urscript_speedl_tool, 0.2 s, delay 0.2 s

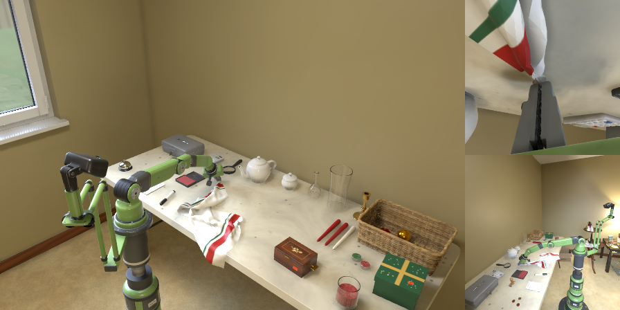R -73 1145 1925, 29 80 52, -96 26 13, 2. Camera 1153, 0 45 89, 100 0 0

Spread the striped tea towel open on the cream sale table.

speedl(in_tool([-0.012, -0.006, -0.013, 0.02, -0.02, -0.01]), a=5)
rq_move(205)
